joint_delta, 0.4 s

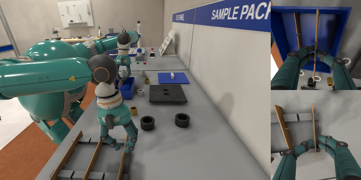R joints 112 76 -78 80 99 -85 14, 609 -326 915, 10 3 -99, 96 28 10, 14, tips 0 -16 145, 12 15 147, -12 15 146. L joints 112 71 -65 126 -71 87 98, 384 124 930, -8 -13 -99, 95 29 -12, 0, tips 0 7 144, 12 -7 146, -12 -7 146. Torso joints 380. Base. Camera 780 -595 1247, -36 83 -43, 93 38 -5

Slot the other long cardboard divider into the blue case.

R482498499504494518497501t500500500i500500500m500500500 L501484484494492518509500t500478487i500518491m500518491 B500500500
